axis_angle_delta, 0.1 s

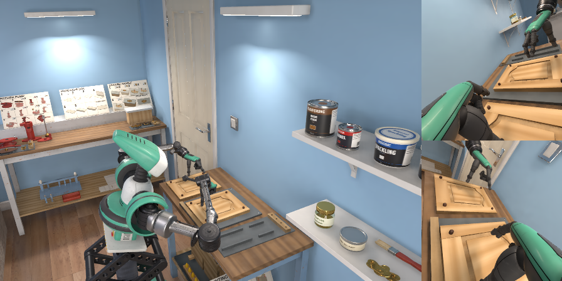R 440 -4 117, -1 13 -99, 62 78 10, 96, tips 15 -12 123, 24 104 125, 6 106 126, -10 40 66, -22 39 59. L 495 305 108, 6 -41 -91, -68 65 -34, 72, tips 15 12 123, 15 -105 124, 6 -44 74, -10 -40 66, -21 -40 59. Base. Camera -81 -1460 1089, 33 86 -38, 93 -37 -2

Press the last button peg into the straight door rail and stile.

right position: 1.6 -3.4 0.3; rotation: 0.98 0.20 0.00 1.6; thumb: 0.0 0.0 -0.1; index: 0.0 0.2 0.0; middle: 0.0 0.0 0.0; ring: 0.0 0.0 0.0; little: 0.0 0.0 0.0
left position: 0.0 0.0 0.0; gripper: 7.1; thumb: 0.0 -0.1 0.0; index: 0.0 0.0 0.0; middle: 0.0 0.0 0.0; ring: 0.0 0.0 0.0; little: 0.0 0.0 0.0
base: 0.0 0.0 0.0
